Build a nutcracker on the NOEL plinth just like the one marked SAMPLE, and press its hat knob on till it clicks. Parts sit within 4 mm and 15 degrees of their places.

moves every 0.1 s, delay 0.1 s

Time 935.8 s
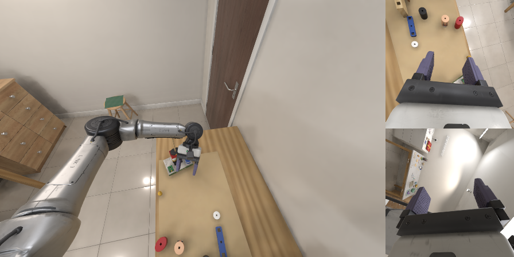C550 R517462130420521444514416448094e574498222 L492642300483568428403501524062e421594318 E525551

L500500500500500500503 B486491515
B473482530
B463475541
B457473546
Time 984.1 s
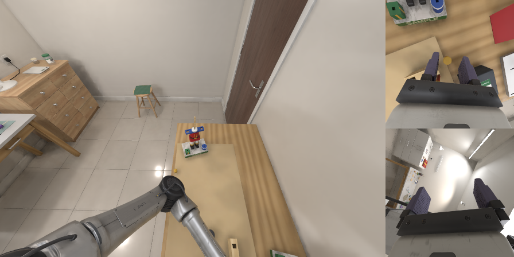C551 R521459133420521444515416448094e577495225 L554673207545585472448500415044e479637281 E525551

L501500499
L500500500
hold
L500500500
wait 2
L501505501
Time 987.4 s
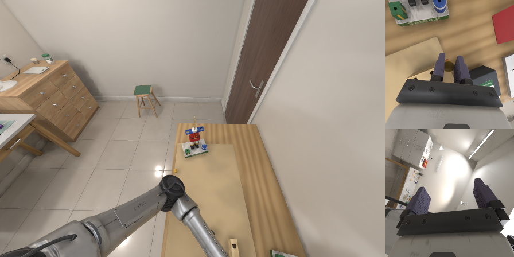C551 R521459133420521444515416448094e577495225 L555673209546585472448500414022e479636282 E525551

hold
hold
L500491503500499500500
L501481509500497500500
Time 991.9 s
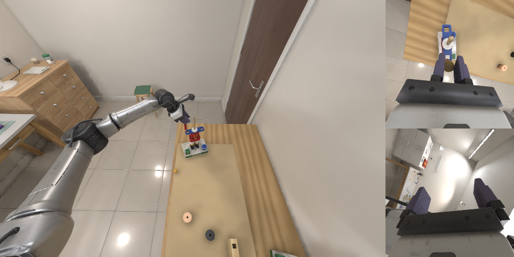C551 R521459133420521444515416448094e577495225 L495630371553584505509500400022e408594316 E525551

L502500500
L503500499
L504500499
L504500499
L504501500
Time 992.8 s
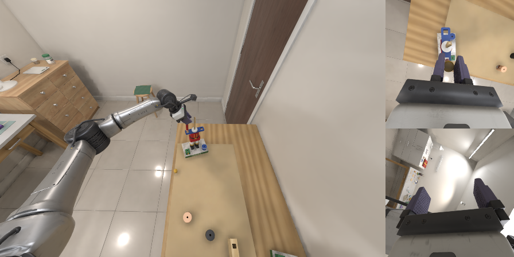C551 R521459133420521444515416448094e577495225 L497630370553584505509500400022e409594317 E525551

L500504499
L500506499
L499506500
hold
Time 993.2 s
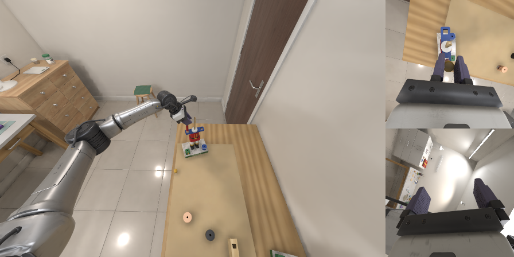C551 R521459133420521444515416448094e577495225 L497632370553584505509500400022e410595316 E525551

L500501501
hold
hold
L500505500
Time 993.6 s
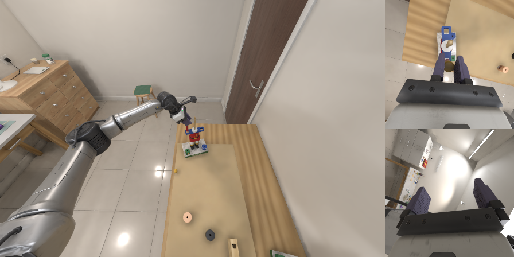C551 R521459133420521444515416448094e577495225 L497633370553584505509500400022e410596316 E525551

L500511500
L500518500
L500522500
L500525499
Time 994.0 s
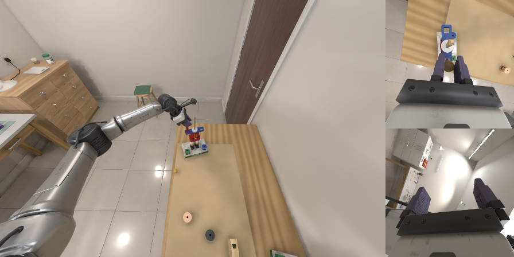C551 R521459133420521444515416448094e577495225 L497638370553584505509500400022e410598316 E525551

L500524500
L500520500
L500514500
L500509499
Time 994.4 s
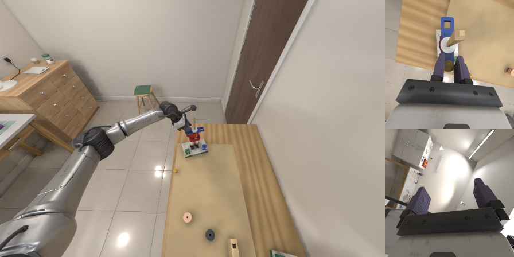C551 R521459133420521444515416448094e577495225 L497648370553584505509500400022e411602315 E525551

L500505500
hold
L500500500
L500500500
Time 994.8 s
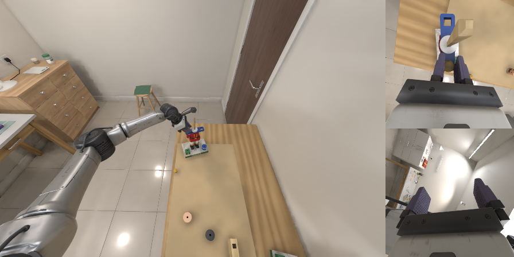C551 R521459133420521444515416448094e577495225 L497650370553584505509500400022e412603314 E525551

hold
L500500500500500500514
L500500500500500500511
hold
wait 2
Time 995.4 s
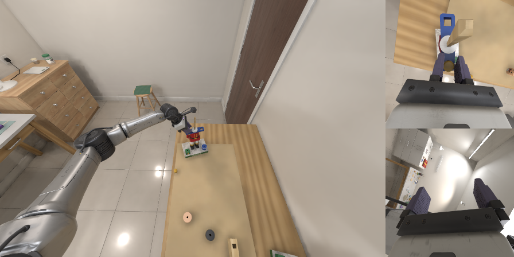C551 R521459133420521444515416448094e577495225 L497650370553584505509500400029e412603314 E525551

hold
L500499500
L498495499
L495491497
L494489489500501500500e487492499
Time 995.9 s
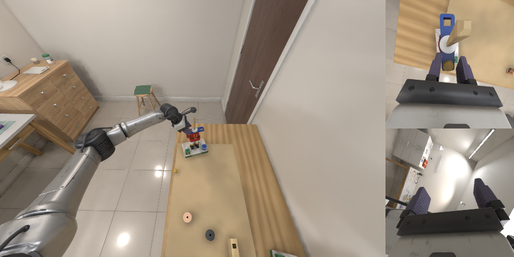C551 R521459133420521444515416448094e577495225 L497650370553584505509500400033e411603314 E525551

L496491479500502500510
L500498469500505499500
L504506460500507498500
L506511454500508498500
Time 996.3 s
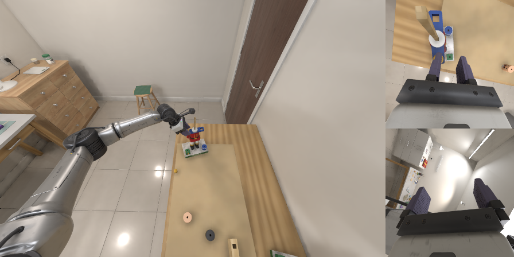C551 R521459133420521444515416448094e577495225 L495646362554584503505501400033e404601313 E525551

L506514451499508498500
L507515452499509498500
L507515454499509498500
L507515453500509498500
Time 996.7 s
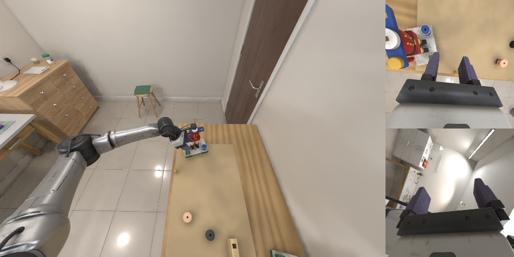C551 R521459133420521444515416448094e577495225 L498652341556582496493500400043e399604309 E525551

L507514451500509498500
L508514451499509498500
L509513452499508498500
L510512452499508498500e502510496
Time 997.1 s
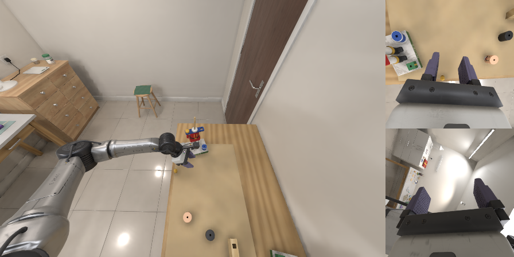C551 R521459133420521444515416448094e577495225 L501658320558581488480501402043e396609306 E525551

L510512452499509498500e505511497
L508513456499508498500e505513496
L506512462499507498500
L504509470500505499500
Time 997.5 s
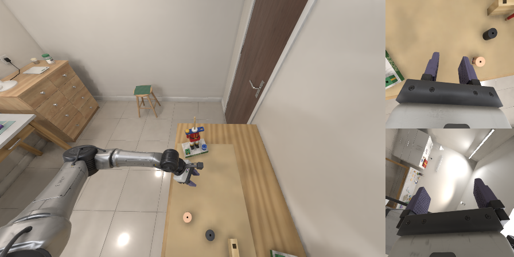C551 R521459133420521444515416448094e577495225 L505663301558579481469500405043e398614304 E525551

L504507477500504499500
L503504485
L502502492499501500500
L500501497500501500500
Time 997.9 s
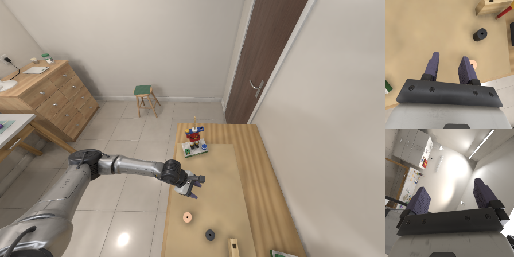C551 R521459133420521444515416448094e577495225 L507667289558578477462501407043e400618302 E525551

hold
L500500500
hold
hold
R500495500e500495500 L500495500e500495500
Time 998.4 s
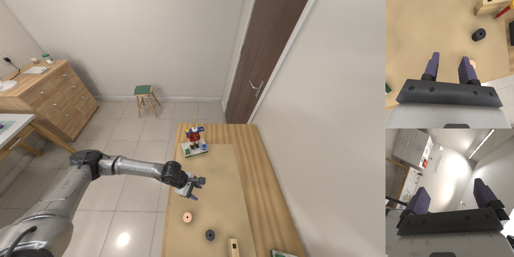C551 R521459133420521444515416448094e577495225 L507667288558578476461501408043e400618302 E525551

R500488500e500488500 L500488500e500487500
R500481500e500481500 L500481501e500481500
R500476500e499478499 L500476500e500478501
R500475500e498477498 L500474500e500477501
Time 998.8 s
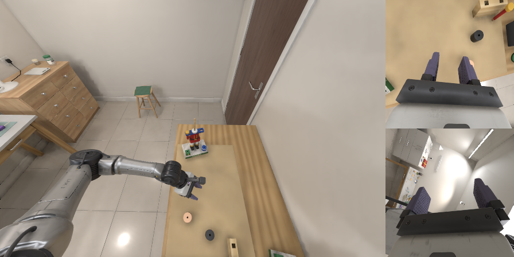C551 R518458132420521444515416448094e574495224 L505666287558578476461501408043e398618302 E525551

R500477500e499479499 L500477500e500479500
R500481500e500480500 L500481500e500480500
R500481500e500480500 L500481499e500480500
R500480500e500480500 L500480500e500480500
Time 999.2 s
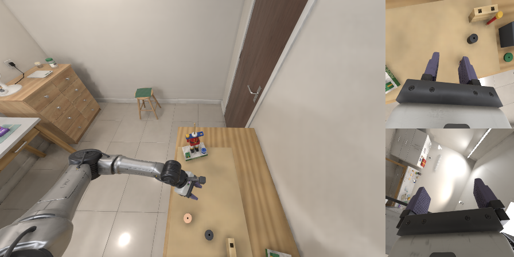C551 R515457132419521445514416448094e572494223 L504665287558578475460501408043e396617303 E525551

R500482500e501481500 L500482500e500481499
R500488500e503483502 L500488500e501484498
R500495500
hold
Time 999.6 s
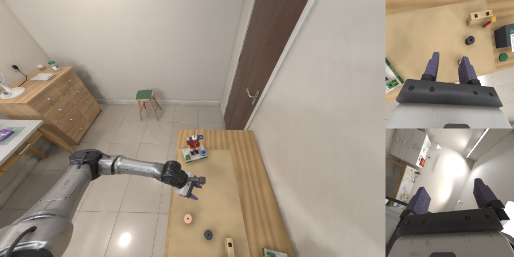C551 R521460127420521444514416448094e576496219 L507667282558578476461501408043e400619296 E525551

hold
hold
hold
B501501498
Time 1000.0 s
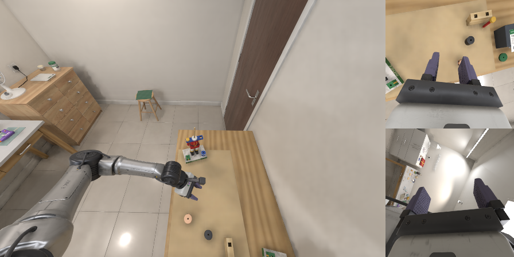C551 R521461127420521444515416448094e577497219 L507669282558578476461501408043e400620296 E525551

B507503488
B516507473
B525512457
B533516444
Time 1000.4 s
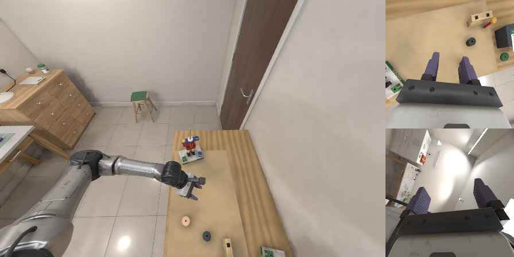C551 R517462131419521446513416448094e574498222 L507670286558578475459501409043e398622300 E525551

B537520436
B537522434
B534522437
B528521444
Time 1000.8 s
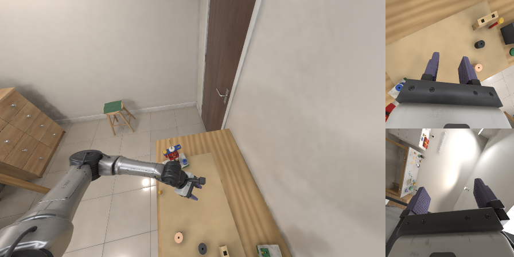C551 R518461132419521445514416448094e575497224 L506669288558578476460501408043e397620298 E525551

B520518456
B513512472
B505504489
hold
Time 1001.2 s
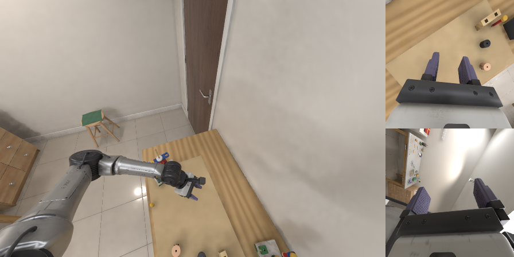C550 R518460131419521445514416448094e574495223 L506668287558578475460501408043e398619301 E525551

hold
hold
hold
hold
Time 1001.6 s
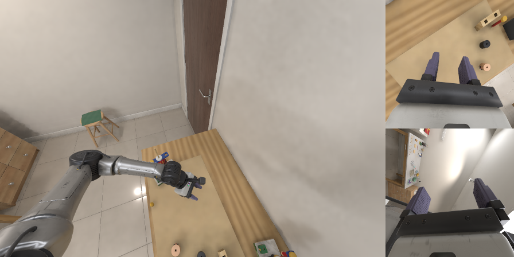C552 R516464133421521442516416448094e570500226 L500672287559578477463501407043e392623299 E525551

hold
hold
E508503
E531511
E564523
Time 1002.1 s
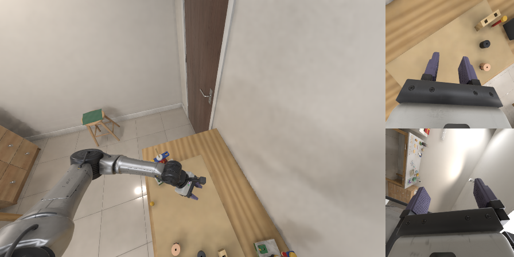C552 R516464132421521443515416448094e570500226 L500672287558578477462501407043e393623300 E526551

E595535
E615543
E619544
E606539
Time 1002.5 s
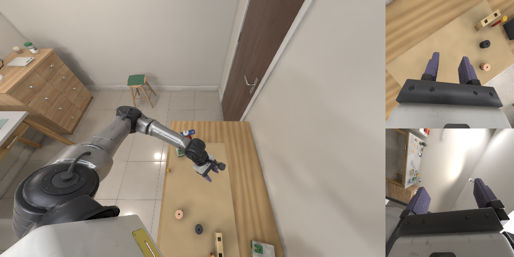C558 R483459132406521474496416446094e567495200 L522667282547578458432501426043e426618332 E549560

E577528
hold
hold
hold
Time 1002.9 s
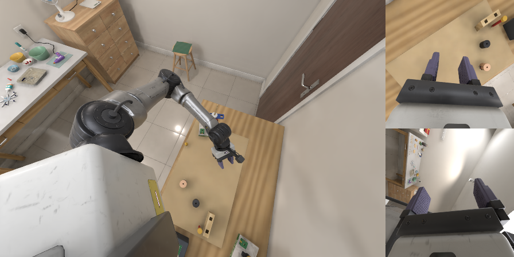C567 R448456148403521513476416452094e551492178 L542664271527578443409501458043e473615354 E568567

hold
hold
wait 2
L498502495500501500500
L496504489499502500500
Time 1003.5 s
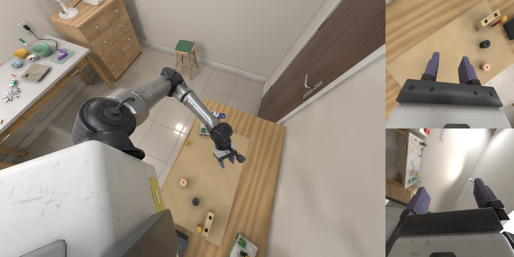C567 R446456149403521515475416452094e550492177 L543664270525578443408501460043e476615355 E569567

L493506482499503500500
L490508478499504500500
L488509471499505500500
L486510464499506499500
